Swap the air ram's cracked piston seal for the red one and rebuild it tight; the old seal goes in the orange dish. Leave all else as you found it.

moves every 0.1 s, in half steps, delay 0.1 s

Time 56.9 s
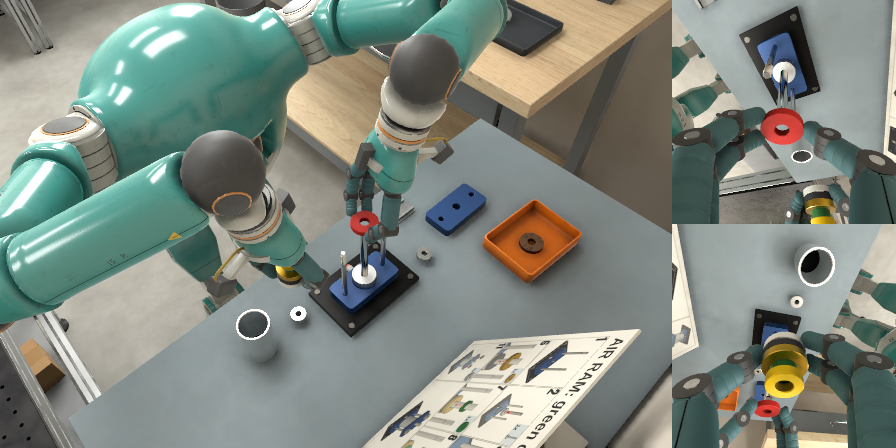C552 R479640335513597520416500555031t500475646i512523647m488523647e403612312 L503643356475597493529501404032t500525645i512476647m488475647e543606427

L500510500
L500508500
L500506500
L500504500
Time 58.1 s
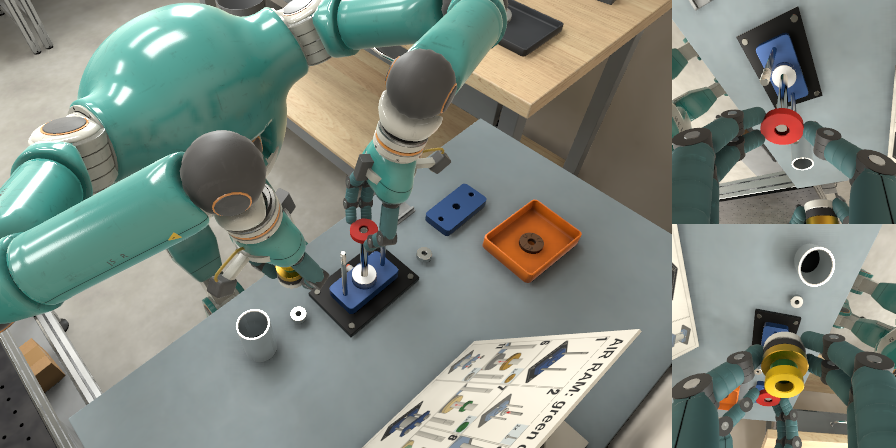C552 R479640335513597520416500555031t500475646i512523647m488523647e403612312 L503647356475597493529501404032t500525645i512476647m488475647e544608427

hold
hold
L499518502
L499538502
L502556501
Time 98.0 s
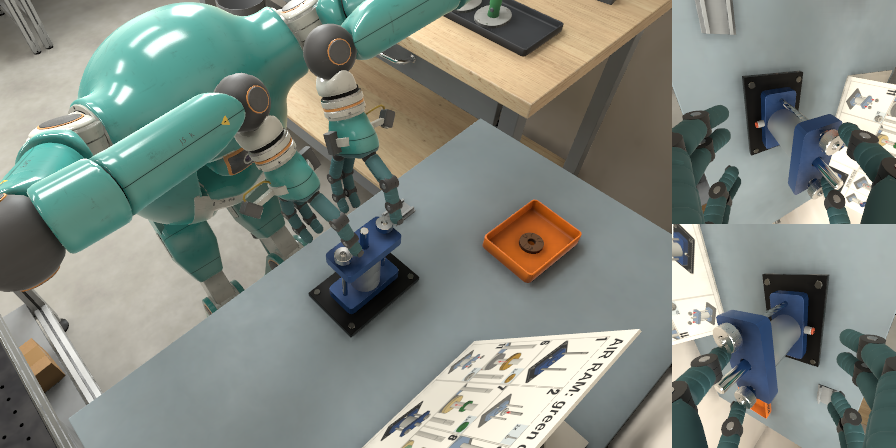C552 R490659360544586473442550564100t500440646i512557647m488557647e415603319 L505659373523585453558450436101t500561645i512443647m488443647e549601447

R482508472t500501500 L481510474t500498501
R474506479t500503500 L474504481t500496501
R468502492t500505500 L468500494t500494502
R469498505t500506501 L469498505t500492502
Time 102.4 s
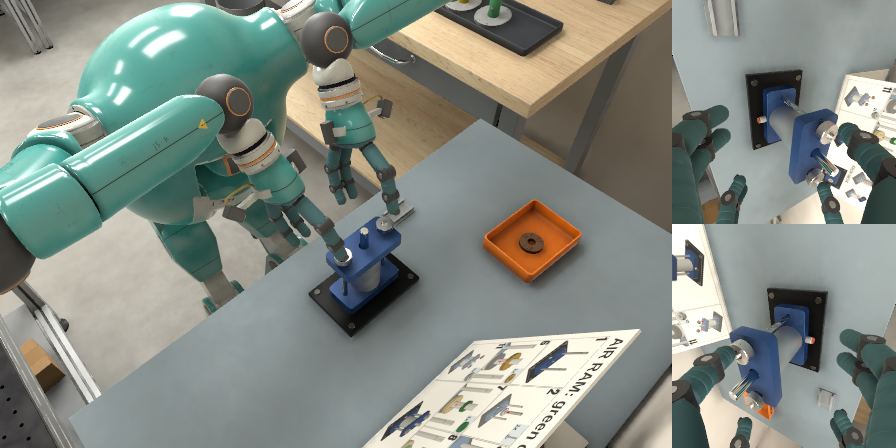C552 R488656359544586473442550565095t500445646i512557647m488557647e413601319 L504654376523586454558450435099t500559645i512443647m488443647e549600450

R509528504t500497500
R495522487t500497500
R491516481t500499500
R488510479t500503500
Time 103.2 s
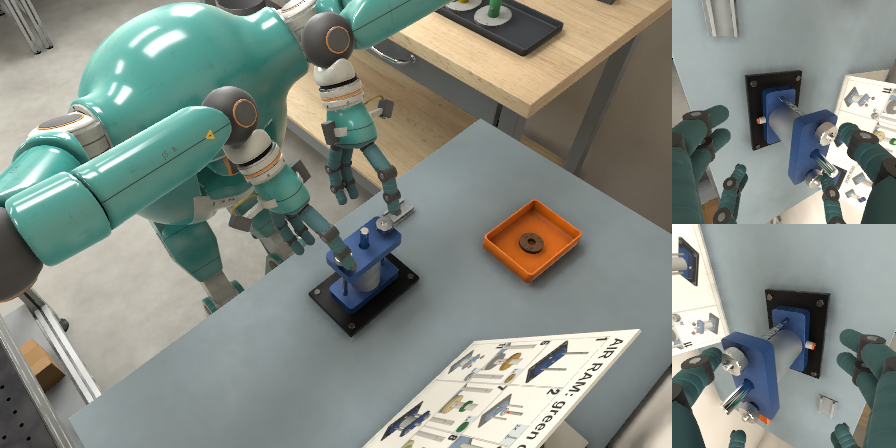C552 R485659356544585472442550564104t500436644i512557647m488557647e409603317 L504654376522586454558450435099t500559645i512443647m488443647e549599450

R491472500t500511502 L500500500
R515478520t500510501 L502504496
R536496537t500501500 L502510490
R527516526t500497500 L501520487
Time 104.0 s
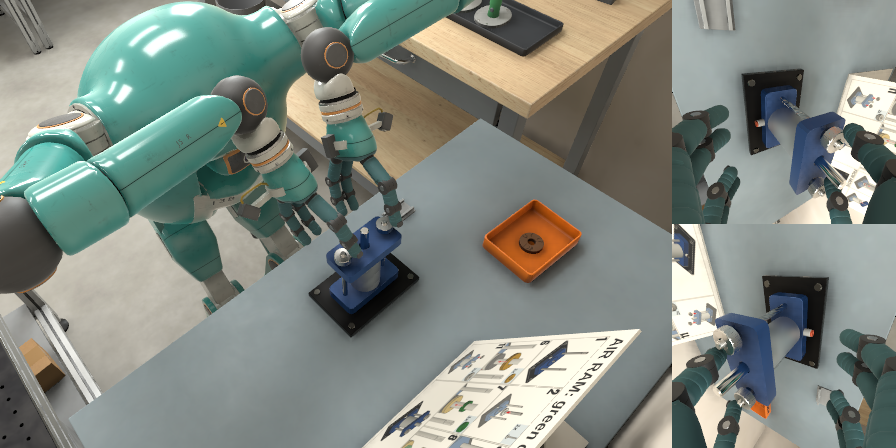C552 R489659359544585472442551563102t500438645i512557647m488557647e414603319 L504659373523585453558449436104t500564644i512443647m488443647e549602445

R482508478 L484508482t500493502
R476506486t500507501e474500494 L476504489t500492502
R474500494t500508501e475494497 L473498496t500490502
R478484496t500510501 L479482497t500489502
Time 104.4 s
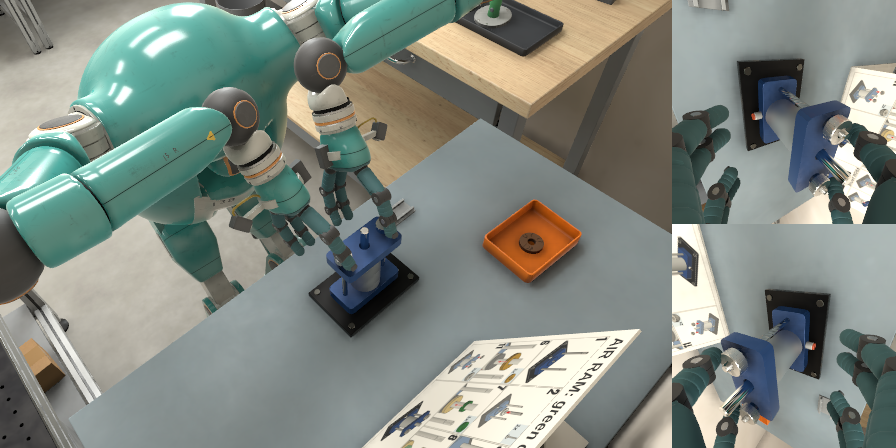C552 R485660355544586472442550564104t500436645i512557647m488557647e409603317 L501659369523586454558450436105t500565644i512443647m488443647e547601441

R486470496t500511501 L486470496t500487502
R495476497t500509501 L495478497t500490501
Rt500501501 Lt500499500
Rt500497500 L501498498t500505500
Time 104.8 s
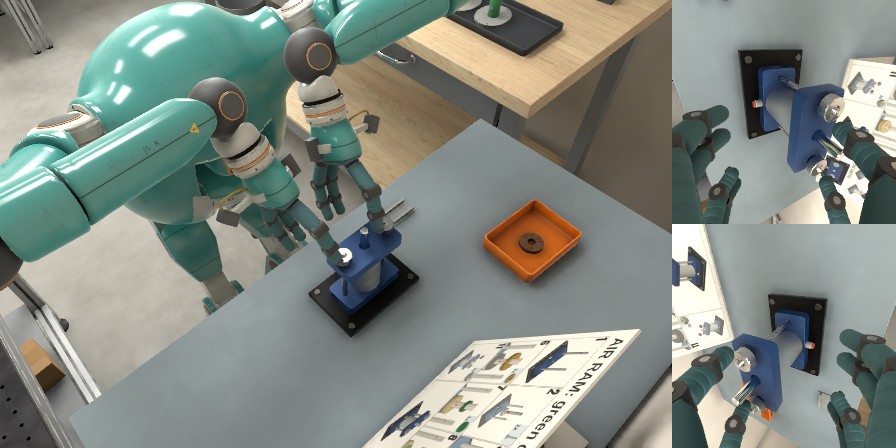C552 R484655355544586473442550564094t500446646i512557647m488557647e406602318 L499655369522586454558450435093t500553646i512443647m488443647e546599440

Rt500496500 Lt500506499
hold
hold
R498484499 L502482501
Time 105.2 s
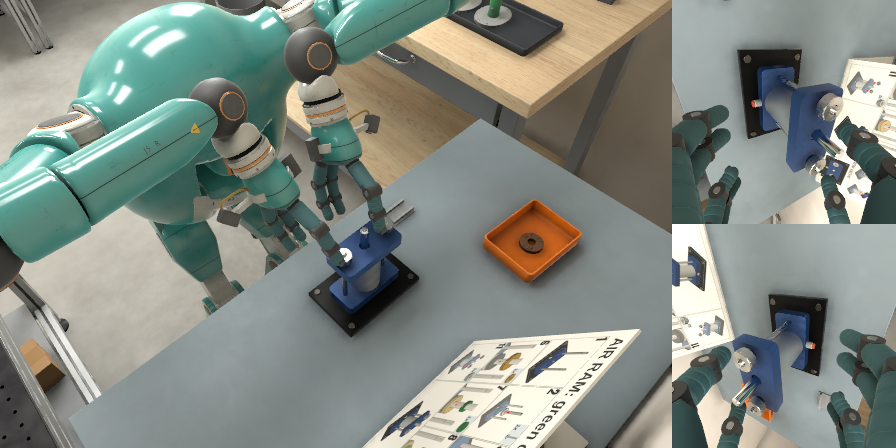C552 R484655355544586473442550564098t500442646i512557647m488557647e406602317 L499655369522586454558450435099t500558645i512443647m488443647e546599440

R495466497 L506462507
R478448494 L517446530e502480547
R457440489 L529442556e510482578
R441440485 L539444573e518496594
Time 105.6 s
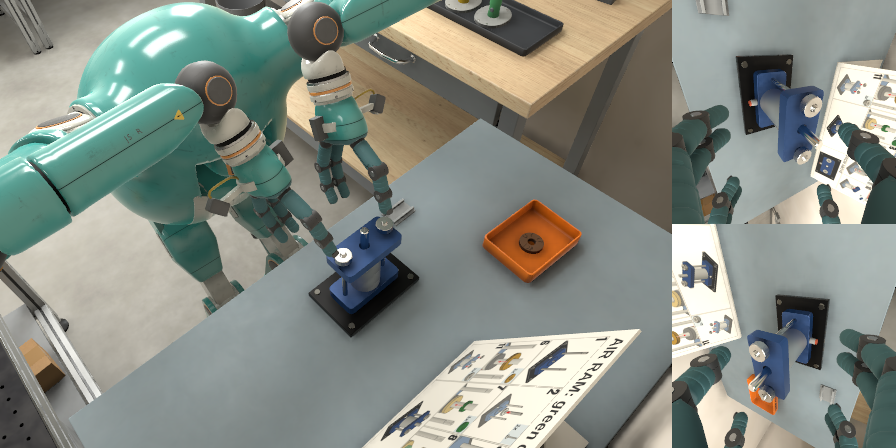C552 R479645354544586473442550565098t500442646i512557647m488557647e399599318 L502645375522586454558450435099t500559645i512443647m488443647e547596450

R430446480 L544448580e523518592
R428452479 L546452581e519526591
R431454478e432516499 L543456578e509520593
R448464484 L533464562
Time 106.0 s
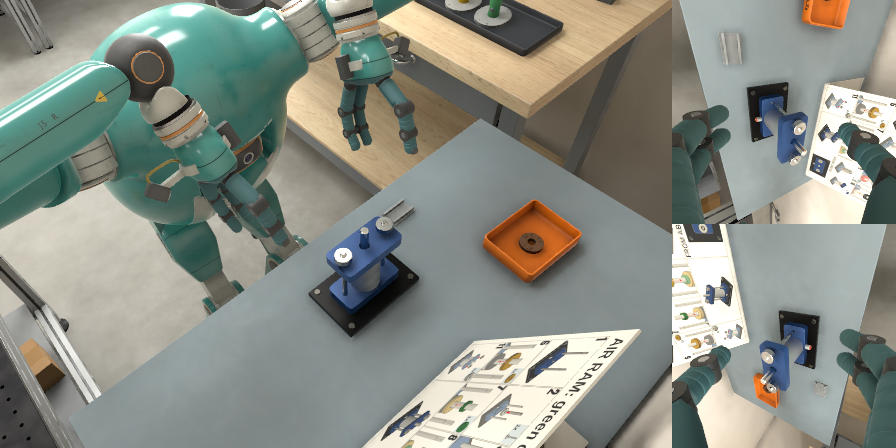C552 R464634349544586473442550564098t500442646i512557647m488557647e382600319 L512634392522586453558450435099t500559645i512443647m488443647e551600471

R466478488 L523476541
R484488492 L512488521
hold
hold
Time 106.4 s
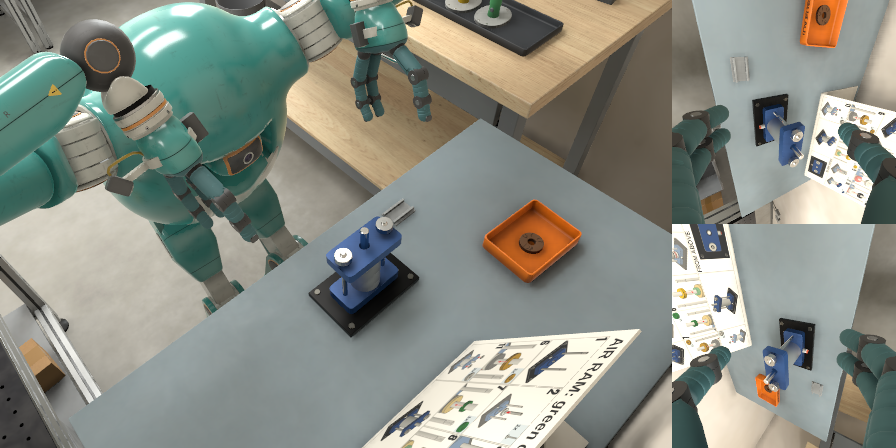C552 R459631348544586473442550564098t500442646i512557647m488557647e377601319 L515631398522586454558450435099t500559645i512443647m488443647e551601478

hold
hold
hold
hold
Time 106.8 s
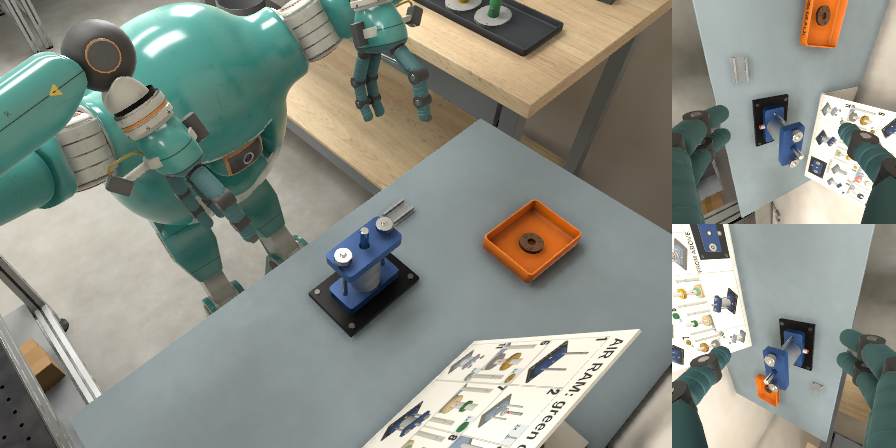C552 R459631348544586473442550564098t500442646i512557647m488557647e377601319 L515631398522586454558450435099t500559645i512443647m488443647e551601478

hold
hold
hold
hold
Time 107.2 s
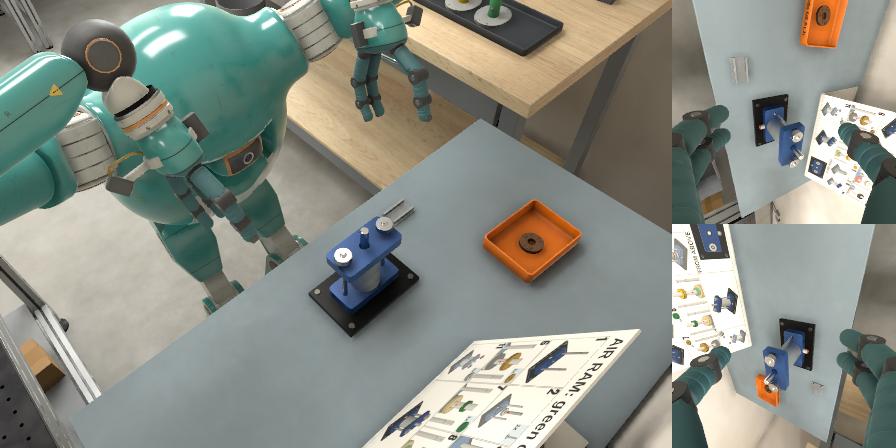C552 R459631348544586473442550564098t500442646i512557647m488557647e377601319 L515631398522586454558450435099t500559645i512443647m488443647e551601478

done
